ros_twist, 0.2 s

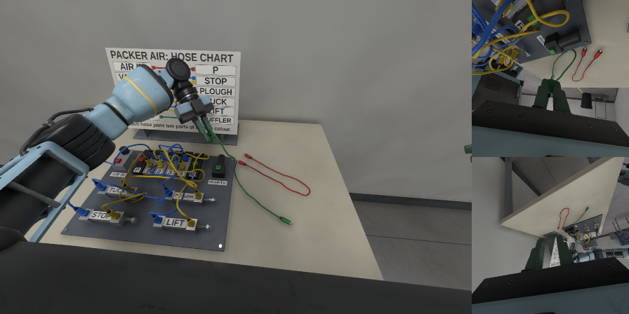R 464 -519 251, 26 70 -67, -94 35 0, 25. L 551 131 168, -50 -49 -71, 72 -69 -3, 11. Base. Head 5 50. Camera 175 7 522, 64 6 -76, 9 -100 0

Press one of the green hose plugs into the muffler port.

right_twist: {linear: {x: 0.000, y: 0.000, z: 0.000}, angular: {x: 0.00, y: 0.00, z: 0.00}}
right_gripper: {position: 0.025}
left_twist: {linear: {x: -0.035, y: 0.004, z: -0.167}, angular: {x: 0.01, y: 0.00, z: -0.05}}
left_gripper: {position: 0.000}
cmd_vel: {linear: {x: 0.000, y: 0.000}, angular: {z: 0.00}}
head: {pan: 0.00, tilt: 0.00}
